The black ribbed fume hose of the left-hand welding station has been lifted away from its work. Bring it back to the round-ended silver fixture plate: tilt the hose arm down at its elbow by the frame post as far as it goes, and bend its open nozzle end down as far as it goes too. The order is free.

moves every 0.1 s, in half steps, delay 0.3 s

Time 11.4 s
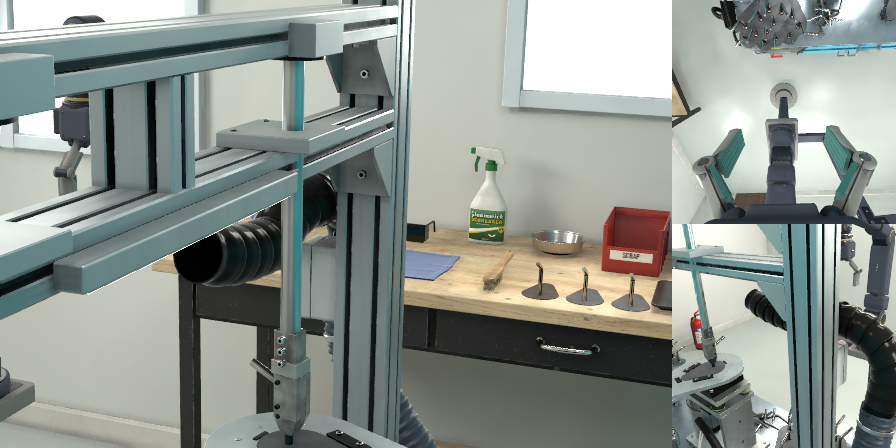C513 R416580622500600500465500406096e352549651

hold
R506502497497500492500
R513502493491500477500
R518502490487500468500
R518502490487500465500
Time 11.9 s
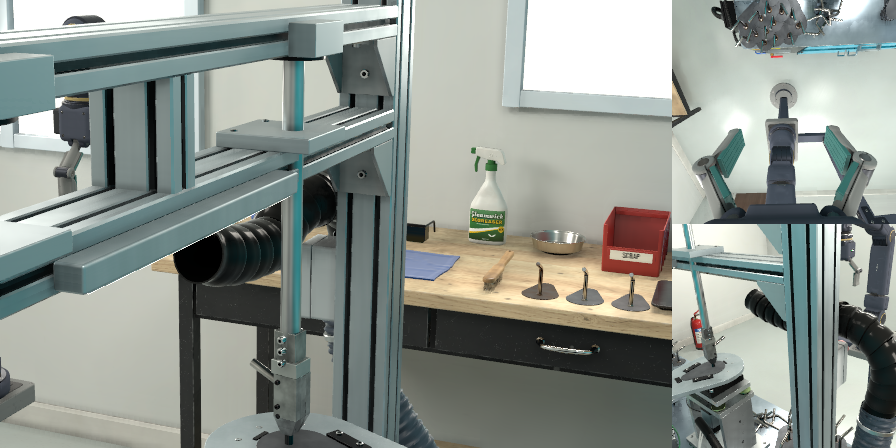C513 R416580622501600500465500406096e352549651

R518502490487500465500
R518502490486500463500
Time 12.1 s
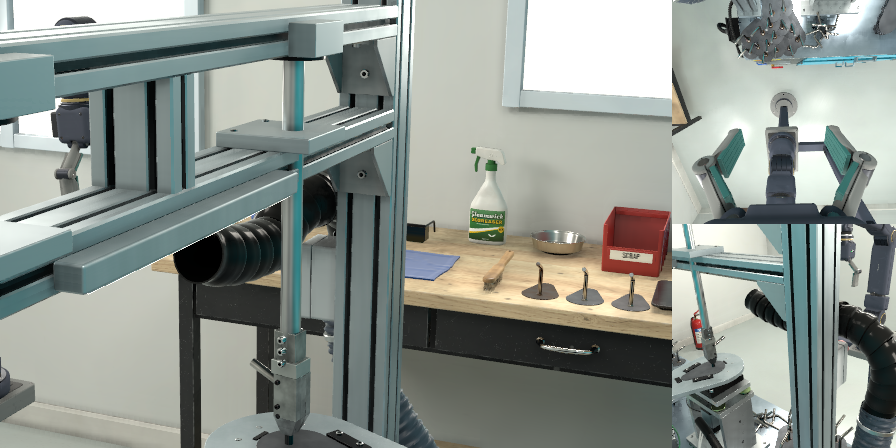C513 R418580621511599496465500406096e349549653

R518502490487500465500
R518502490487500465500
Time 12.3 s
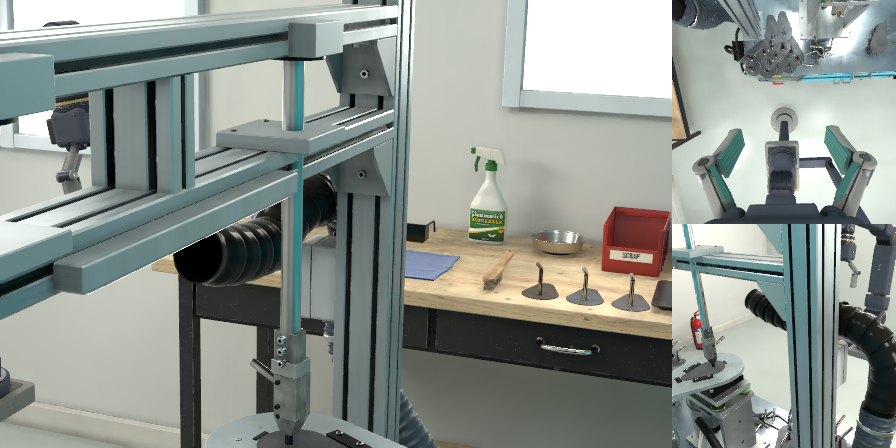C513 R420580620524597491465500406096e344550655

R518502490487500465500
R520500491487500465500
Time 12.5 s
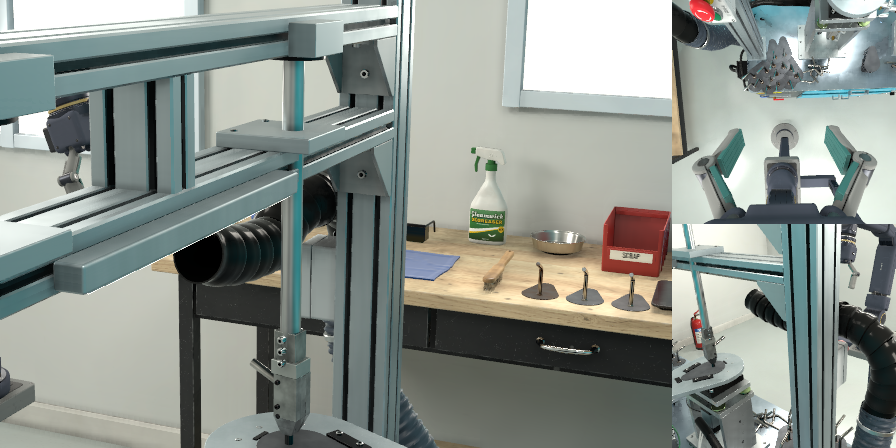C513 R422581619537592486465500406096e339551657

R520500491487500465500
R518502490487500465500
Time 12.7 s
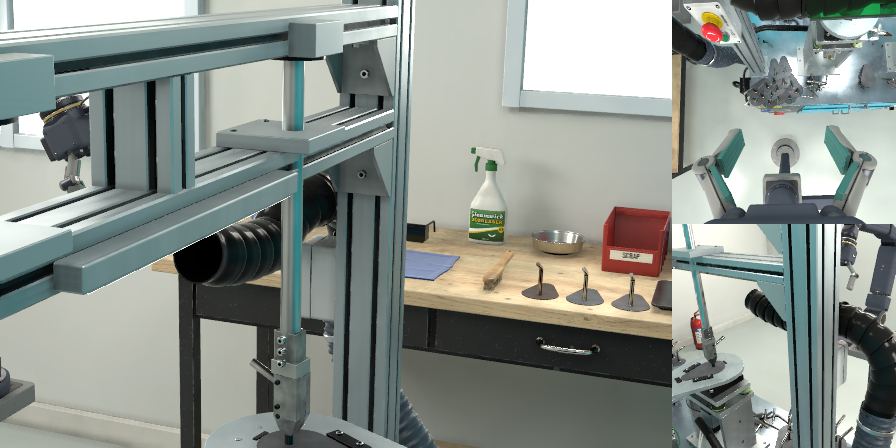C513 R424581618549586482465500406096e334553659

R517502489487500465500
R515500490487500465500
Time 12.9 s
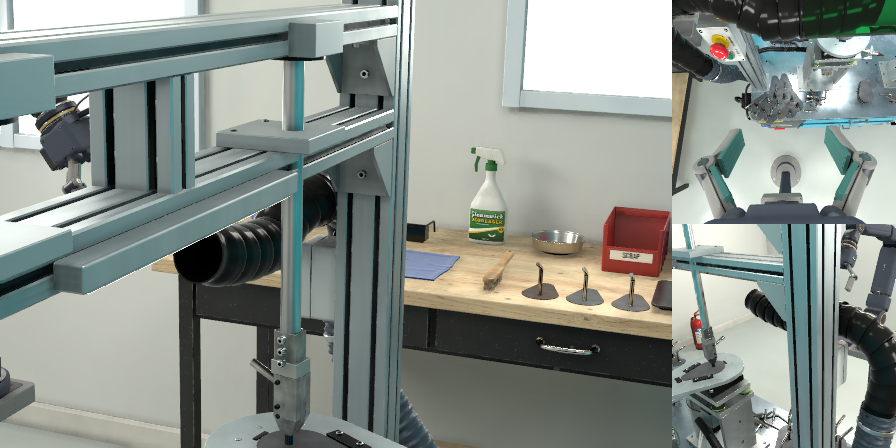C513 R427581617559577478465500406096e329555661

R517500491487500465500
R517500491487500465500
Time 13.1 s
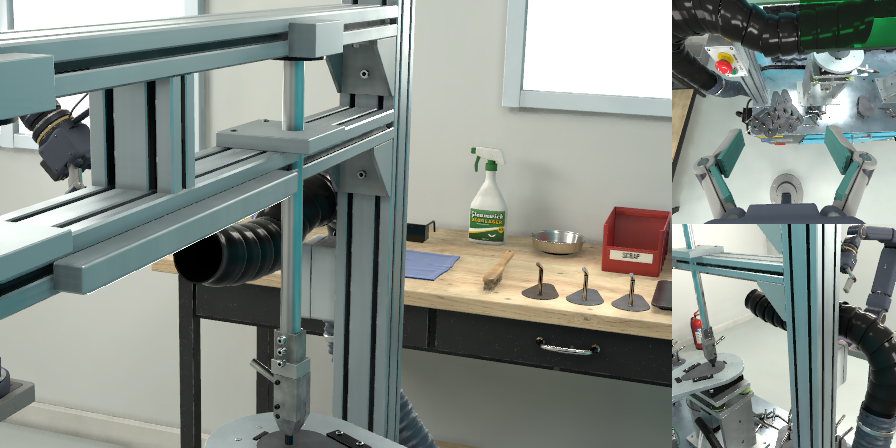C513 R429581616569568474465500406096e325557662

R513500493488500475500
R506500497494500489500
